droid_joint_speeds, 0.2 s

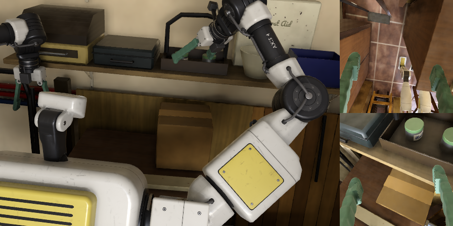R joints 169 43 -88 81 -83 25 107, 620 -274 432, 61 43 -67, 57 -82 0, 124. L joints 169 21 -132 80 -84 49 134, 592 291 188, 0 0 -100, 0 -100 0, 124. Torso joints 460. Camera -475 -285 743, 90 6 -44, 10 -99 6

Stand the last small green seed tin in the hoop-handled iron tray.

done
